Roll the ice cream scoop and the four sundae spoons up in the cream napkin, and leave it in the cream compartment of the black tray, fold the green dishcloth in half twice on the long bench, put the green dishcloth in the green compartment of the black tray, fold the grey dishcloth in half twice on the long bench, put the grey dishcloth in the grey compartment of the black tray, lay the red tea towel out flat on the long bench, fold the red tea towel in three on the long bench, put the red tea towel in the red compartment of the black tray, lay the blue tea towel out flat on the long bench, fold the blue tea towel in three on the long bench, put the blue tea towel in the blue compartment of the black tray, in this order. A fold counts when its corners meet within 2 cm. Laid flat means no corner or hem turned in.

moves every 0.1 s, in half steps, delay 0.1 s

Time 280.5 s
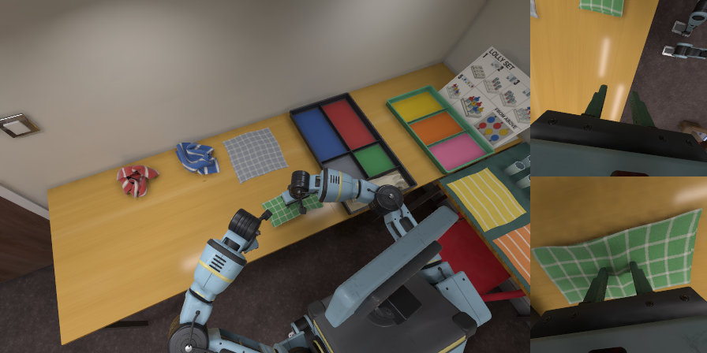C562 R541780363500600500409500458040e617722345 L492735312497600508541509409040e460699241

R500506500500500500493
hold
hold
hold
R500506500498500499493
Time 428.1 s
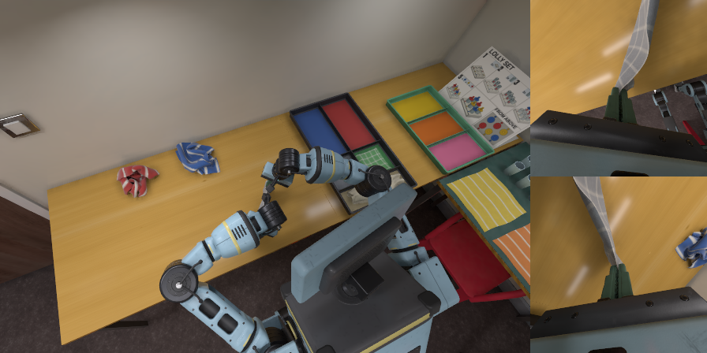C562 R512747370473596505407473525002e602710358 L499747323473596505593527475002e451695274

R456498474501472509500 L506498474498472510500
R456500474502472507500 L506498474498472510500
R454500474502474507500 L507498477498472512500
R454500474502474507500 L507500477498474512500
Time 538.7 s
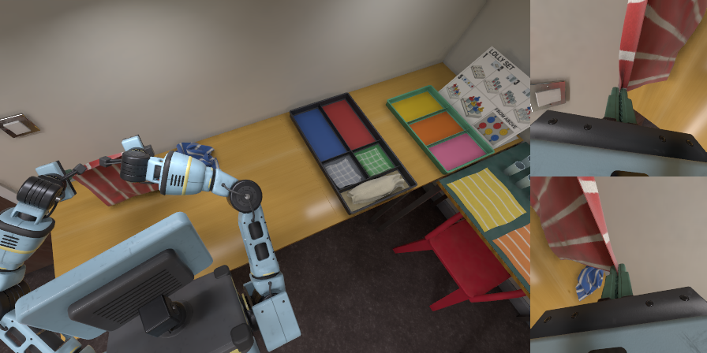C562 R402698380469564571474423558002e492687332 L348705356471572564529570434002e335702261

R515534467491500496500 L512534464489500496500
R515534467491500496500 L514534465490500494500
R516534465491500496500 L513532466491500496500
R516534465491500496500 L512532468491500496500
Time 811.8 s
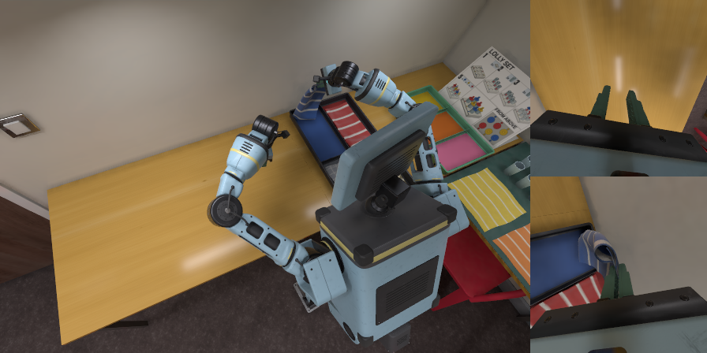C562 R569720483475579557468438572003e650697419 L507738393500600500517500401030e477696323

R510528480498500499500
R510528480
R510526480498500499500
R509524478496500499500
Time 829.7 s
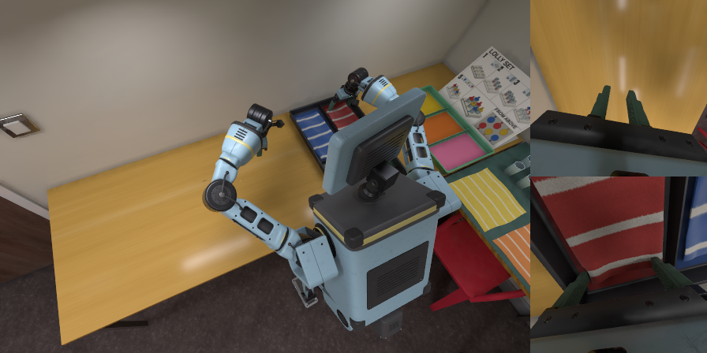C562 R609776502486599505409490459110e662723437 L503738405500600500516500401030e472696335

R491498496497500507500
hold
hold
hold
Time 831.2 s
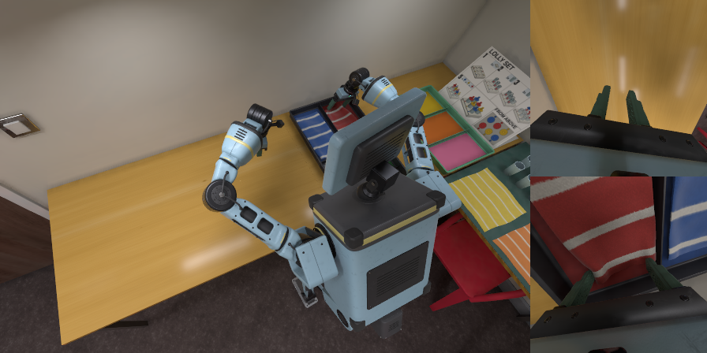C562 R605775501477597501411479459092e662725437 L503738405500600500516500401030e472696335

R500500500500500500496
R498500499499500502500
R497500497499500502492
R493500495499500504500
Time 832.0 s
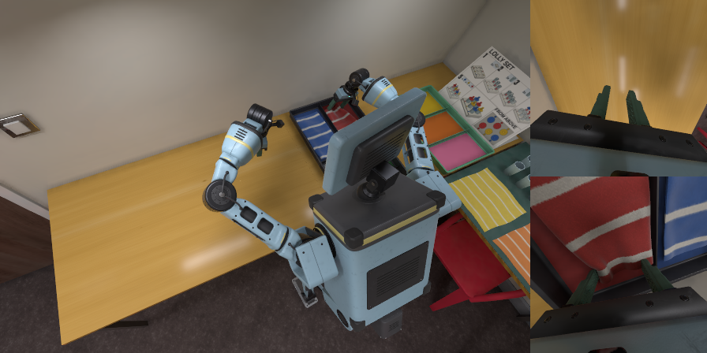C562 R603775499474596500412476459076e663725437 L503738405500600500516500401030e472696335

hold
hold
R501500503500500500495
R505500504500500500492
R509500504501500498492
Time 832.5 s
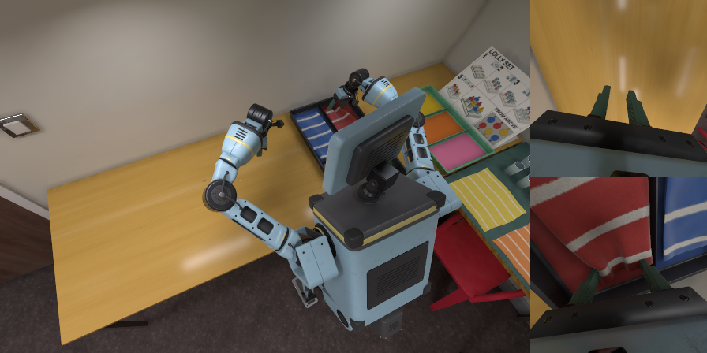C562 R603775500474596500412476459068e663725437 L503738405500600500516500401030e472696335

R511500504501500498492
R510500506501500498492
R510500506499500497492
R509500505499500497492
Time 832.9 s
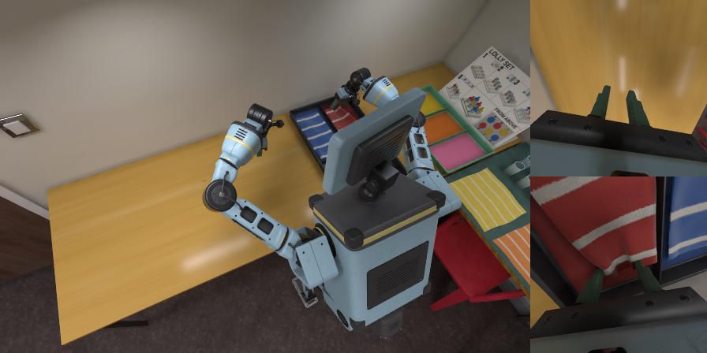C562 R606775501475597500412477459052e663725437 L503738405500600500516500401030e472696335

R509502505501500496492
R507504503505500493492
R504504501506500490492
R502504501506500485494
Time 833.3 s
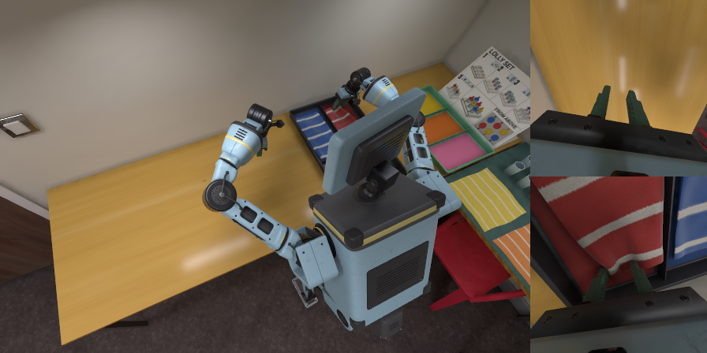C562 R607775501479598502411482459036e663725437 L503738405500600500516500401030e472696335

R501506503507502483500
R501506503505502487500
R502504501504500491494
R503502499502500494500
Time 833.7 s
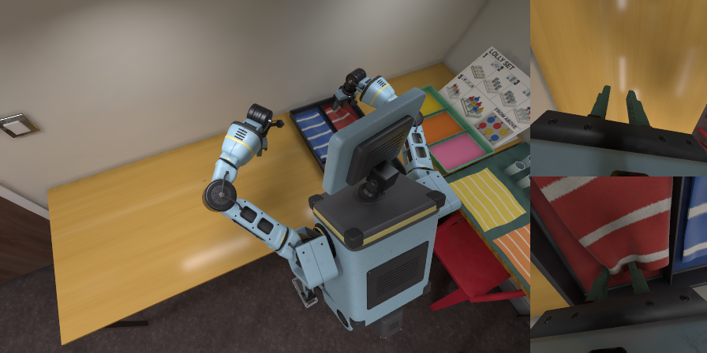C562 R607777502489599506409492459029e660724437 L503738405500600500516500401030e472696335

R503500499501500496494
hold
R502502501501500498494
hold
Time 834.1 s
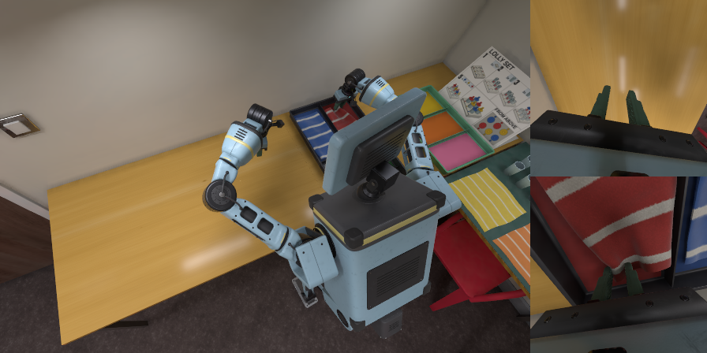C562 R608777502492599507409495459017e660724437 L503738405500600500516500401030e472696335

hold
R502500501500500500495
hold
R502500501500500500497
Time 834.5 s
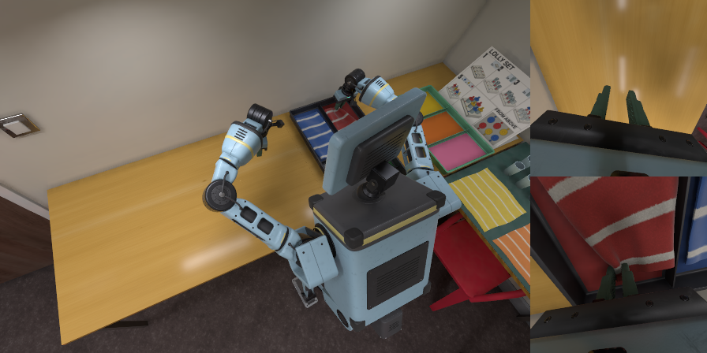C562 R608777502492599507409496459012e660724437 L503738405500600500516500401030e472696335

hold
R500500500500500500497
hold
R502500501500500500496
hold
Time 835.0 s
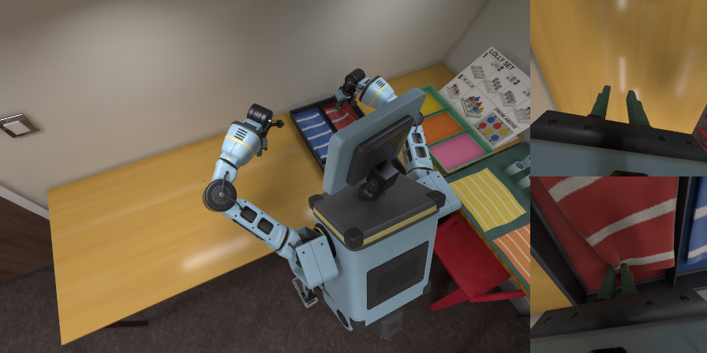C562 R608777502492599507409496459008e660724437 L503738405500600500516500401030e472696335

hold
R502504501
R502504501500500500497
hold
R500504500501500498497
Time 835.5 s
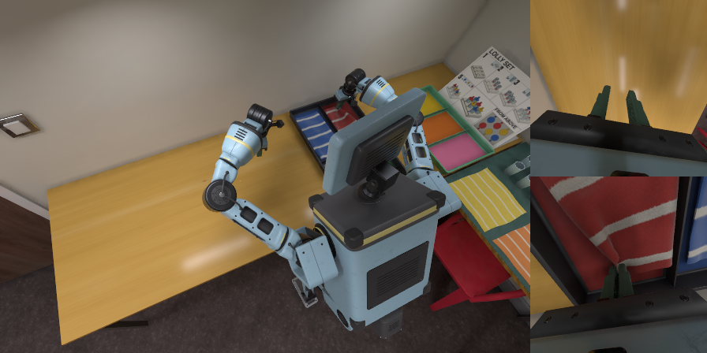C562 R609777502492599507409496459004e660723437 L503738405500600500516500401030e472696335

hold
hold
hold
R500500500499500502500
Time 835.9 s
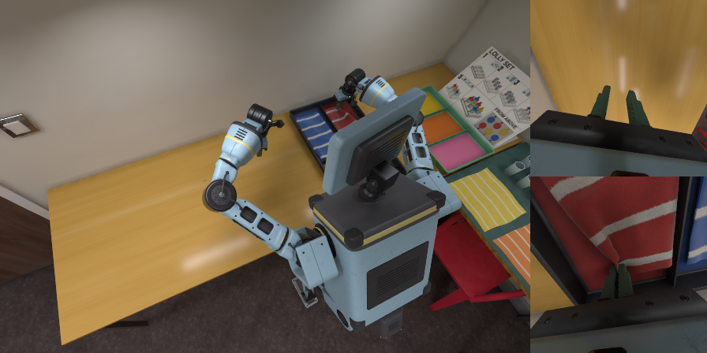C562 R609777502493599508409496459003e660723437 L503738405500600500516500401030e472696335

R498496499
R494490498499500504500
R493482497499500504500
R493480497499500504500
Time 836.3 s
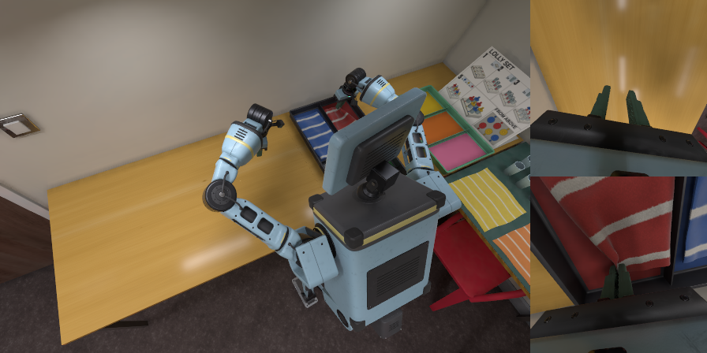C562 R608775502491599507409494459003e661723437 L503738405500600500516500401030e472696335

R493482497498500506500
R491482496497500507500
R491482496496500509500
R491482496496500509500
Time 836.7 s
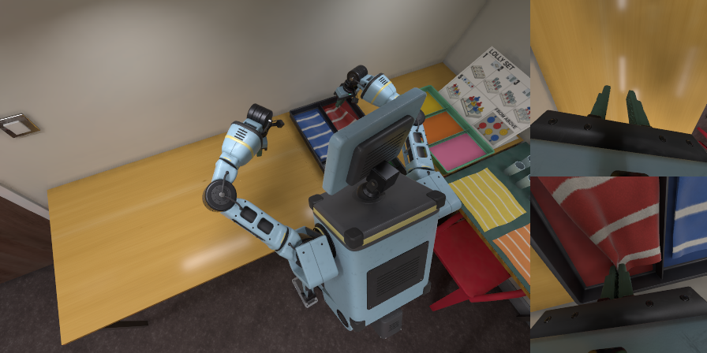C562 R606771501486599505409490459003e661722437 L503738405500600500516500401030e472696335

R491484495496500509500
R491486495497500507500
R494492498498500506500
R496496499
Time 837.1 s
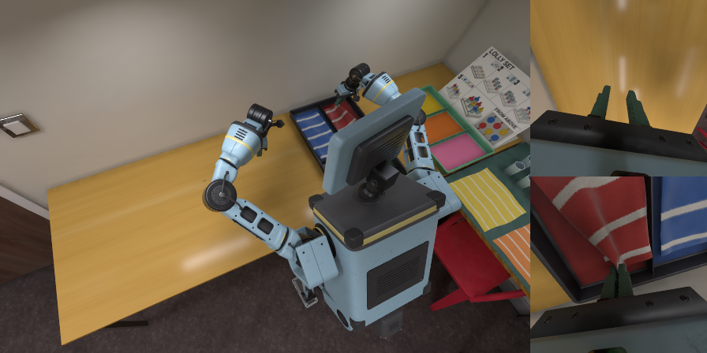C562 R605768500481598503410483459003e661721437 L503738405500600500516500401030e472696335

hold
hold
hold
R502504501499500497500
R503508499500500494500
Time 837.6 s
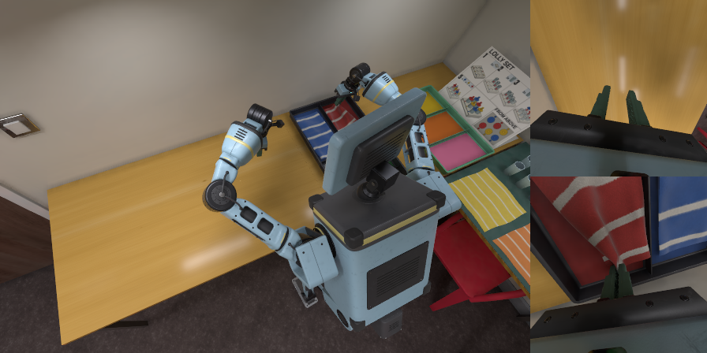C562 R604768500480598503410483459003e661721437 L503738405500600500516500401030e472696335

R501516496502500490500
R501520496502500488500
R501522496501500486500
R503520497501500486500
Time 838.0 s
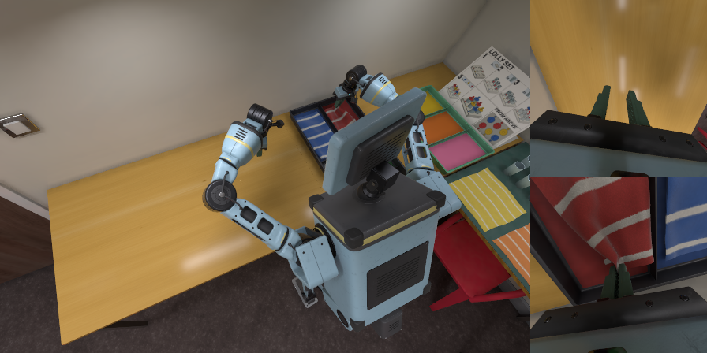C562 R605771499488599504409490459003e660722437 L503738405500600500516500401030e472696335

R503520497502500488500
R501520498503500493500
R500518500502500494500
R500514500501500496500
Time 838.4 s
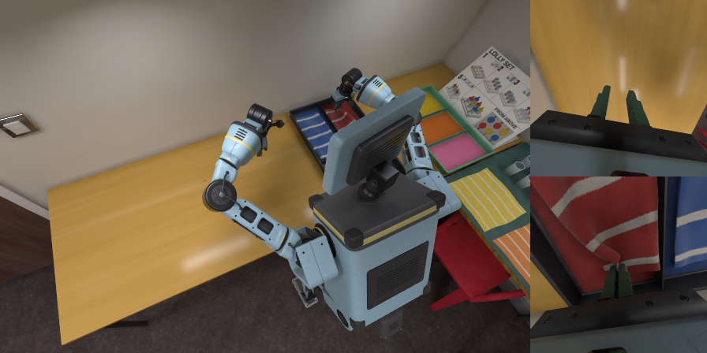C562 R605775499495600505409498459003e658722437 L503738405500600500516500401030e472696335

R502510501
R502506501
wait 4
R502504501
hold
R504504501
R505504504
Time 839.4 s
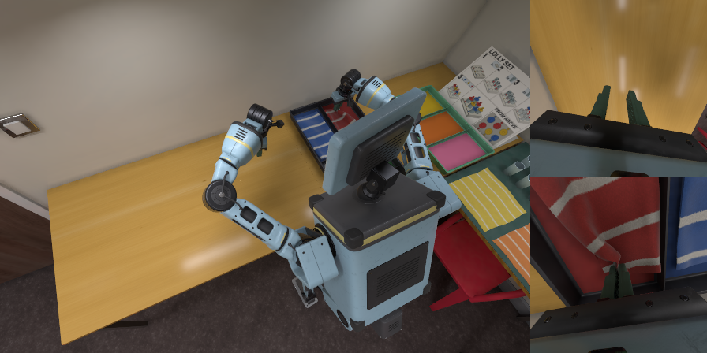C562 R605776499497600506409499459003e657723437 L503738405500600500516500401030e472696335

R510504506
R514504508
R518504509
R517504511
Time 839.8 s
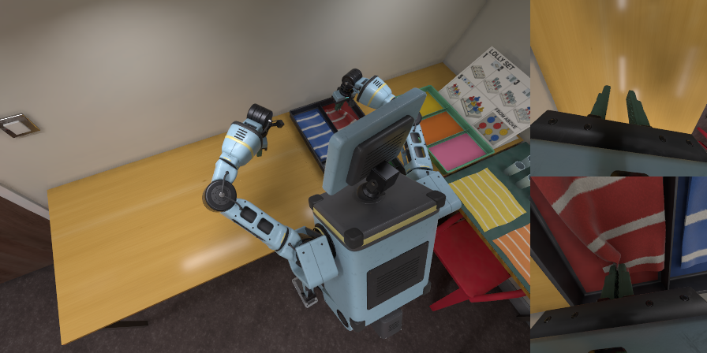C562 R607776500496600506409499459003e658723437 L503738405500600500516500401030e472696335

R517504511
R516504508
R518504509
R517504511
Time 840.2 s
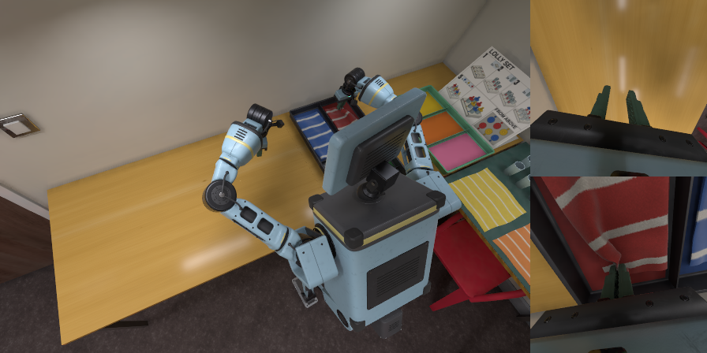C562 R610776502496600506409499459003e659723437 L503738405500600500516500401030e472696335

R517504511
R518504509
R518504509
R517504511
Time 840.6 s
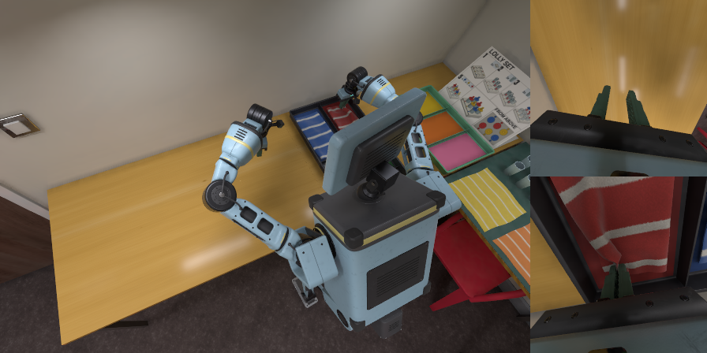C562 R614776504496600506409499459003e659723437 L503738405500600500516500401030e472696335

R516504508
R512504507
R509504505
hold
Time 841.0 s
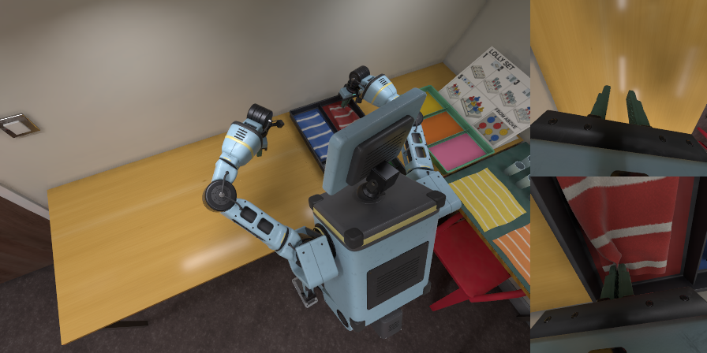C562 R616776505496600506409499459003e660723437 L503738405500600500516500401030e472696335

hold
R502498501
R503492499501502503500
R501484498503504503500
R498476499502504505500
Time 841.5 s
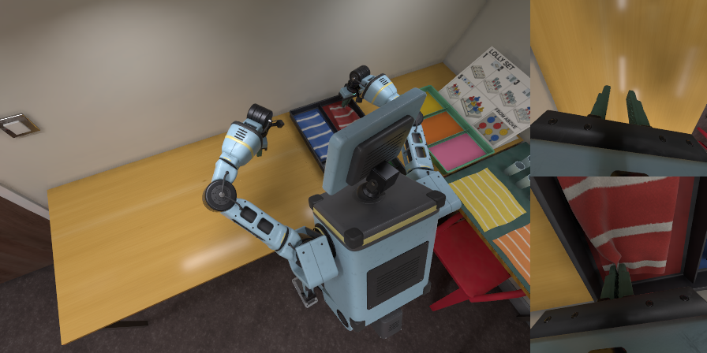C562 R617775505496600506409499460003e660723437 L503738405500600500516500401030e472696335

R494472498502504505500
R494474498500504504500
R493476497500502504500
R489476496499502504500
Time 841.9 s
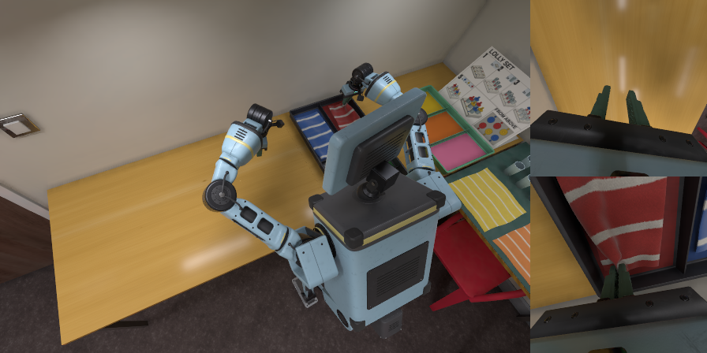C562 R616770505493599508407496462003e663721437 L503738405500600500516500401030e472696335

R488476493499502504500
R487476490499502504500
R488478491499502504500
R490478494499502504500
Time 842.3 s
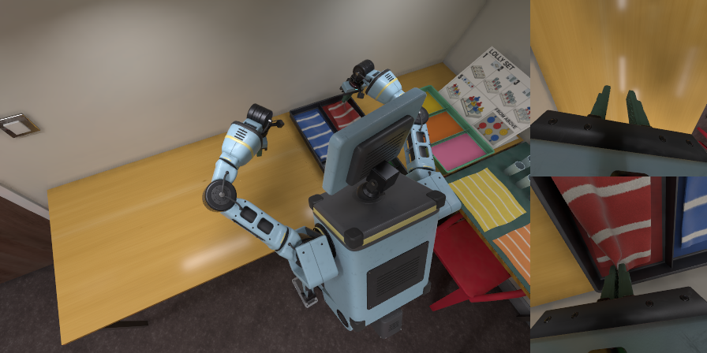C562 R613765504490599507407493464003e663719437 L503738405500600500516500401030e472696335

R488478493497502503500
R489478496497502503500
R490482498499500504500
R493486497
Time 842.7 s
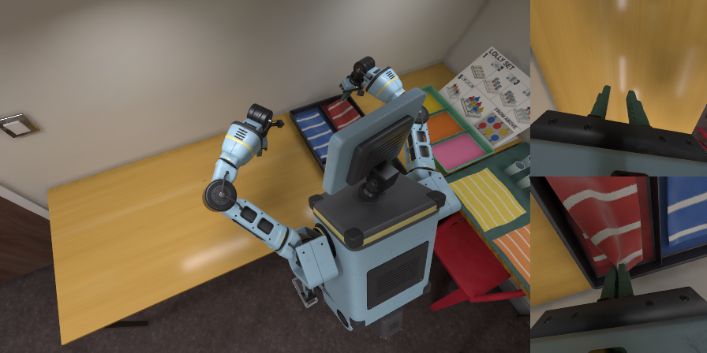C562 R611760502488599506407491465003e661717436 L503738405500600500516500401030e472696335

R496494499499500502500
hold
hold
R500500500
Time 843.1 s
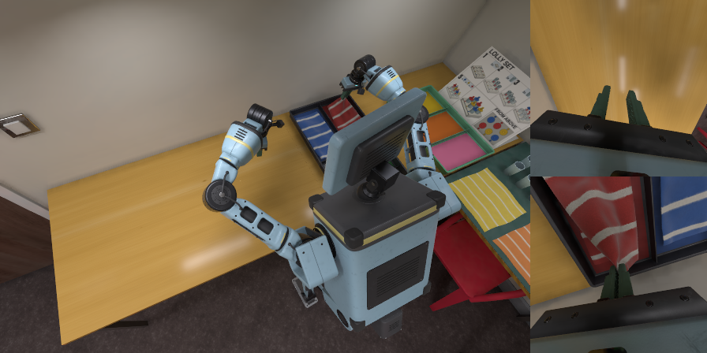C562 R610758502486599505407489465003e661716436 L503738405500600500516500401030e472696335

hold
R496500499499502504500
R493500497497502507500
R489500496493502512500
R484498492492504516500
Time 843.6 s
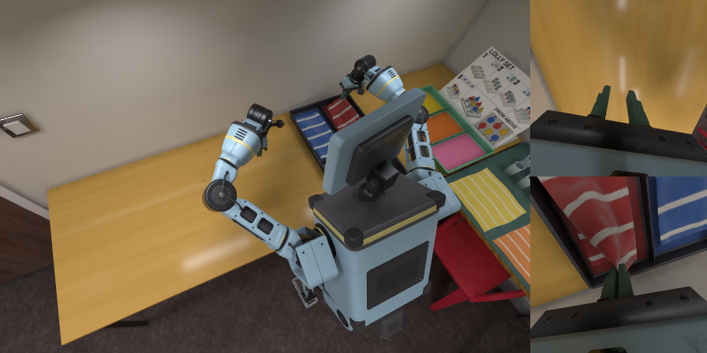C562 R609758502483598504407485466003e661717436 L503738405500600500516500401030e472696335

R480498490492504516500
R482496491491504518500
R482498491491504518500
R484498492491504518500
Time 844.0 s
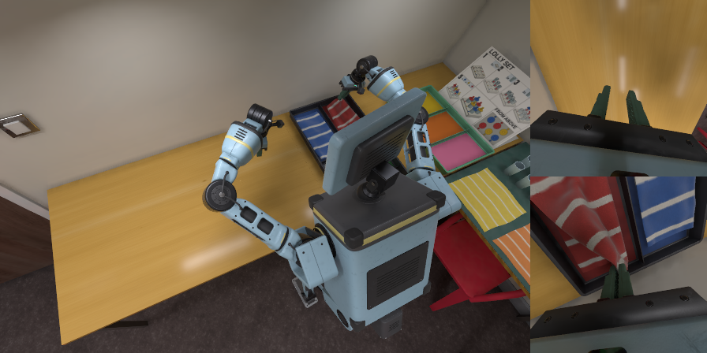C562 R605758500470595498409471470003e662718437 L503738405500600500516500401030e472696335

R485498494492502514500
R491500496496502509500
R494502498498502506500
hold
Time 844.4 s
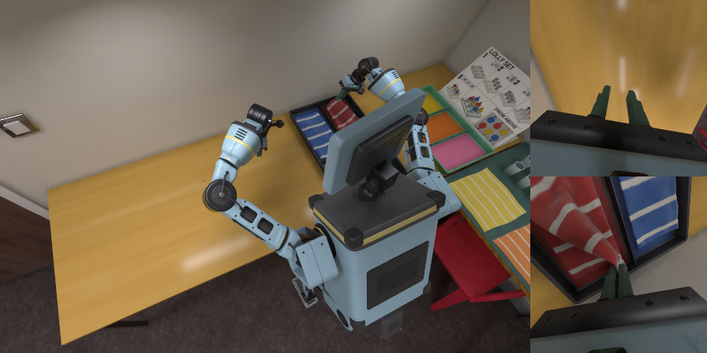C562 R602758498462592495411462473003e663720437 L503738405500600500516500401030e472696335

hold
hold
hold
R502502501501498498500
R507504503501498496500
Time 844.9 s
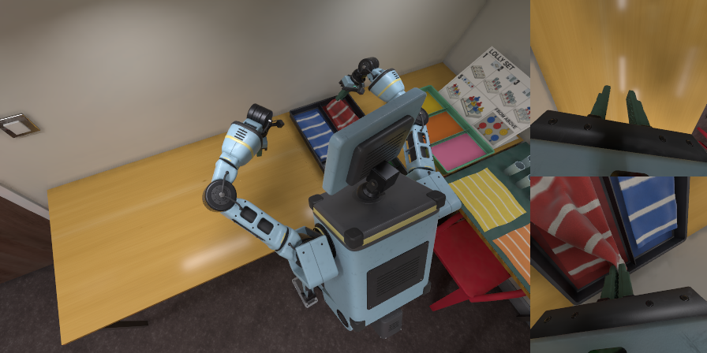C562 R602758498461592494412461474003e663720437 L503738405500600500516500401030e472696335

R514508503502498494500
R519512505505498493500
R519514507505496493500
R516514508505496493500
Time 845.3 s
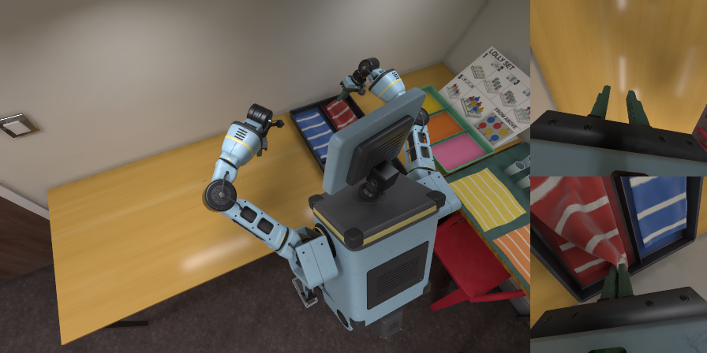C562 R605760499466594496411466471003e664721437 L503738405500600500516500401030e472696335

R515516506503498493500
R513516505502498494500
R513516505504496495500
R513516505504496495500
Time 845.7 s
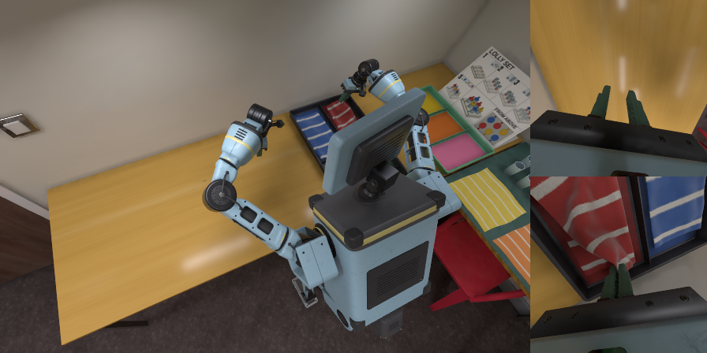C562 R608763501470595497410471468003e664721437 L503738405500600500516500401030e472696335

R513516505505498493500
R511516504505498493500
R512518502503498493500
R510520502504496491500
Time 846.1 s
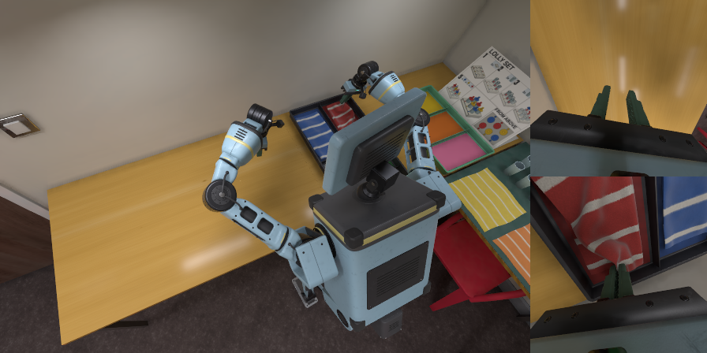C562 R611766502475597500409476465003e666722437 L503738405500600500516500401030e472696335

R510522502506496490500
R508520501505498491500
R507516503503498493500
R506512502502498494500
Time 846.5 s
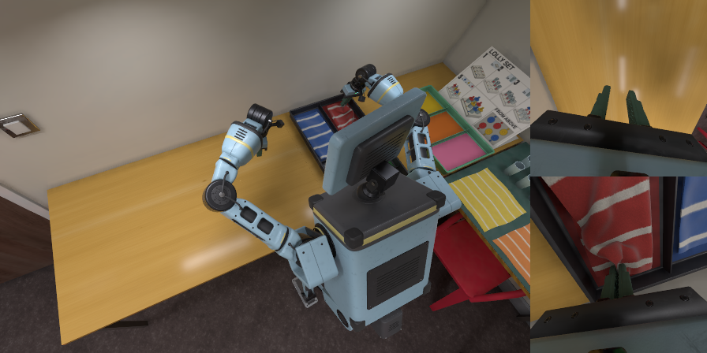C562 R613771502481598503409484463003e666723437 L503738405500600500516500401030e472696335

hold
hold
hold
R502506501502500494500
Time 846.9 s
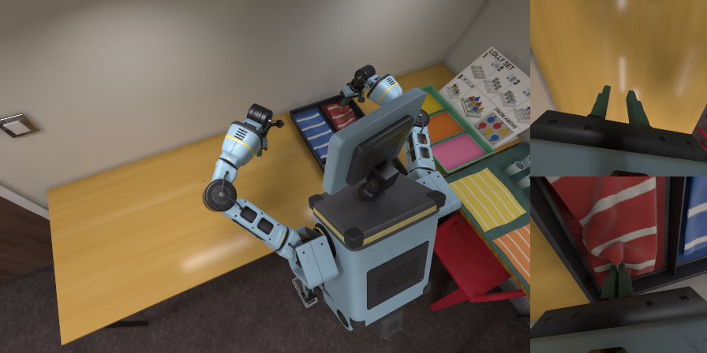C562 R614772502483598504409486462003e666724437 L503738405500600500516500401030e472696335

R502512501502498488500
R500514500503496486500
R500512500503496486500
R503514499502498488500
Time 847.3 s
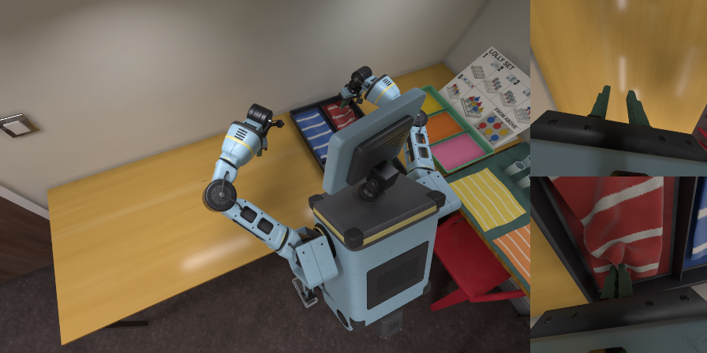C562 R614774502491599505408493460003e664724437 L503738405500600500516500401030e472696335

R502514501502498488500
R500508500501498492500
hold
hold
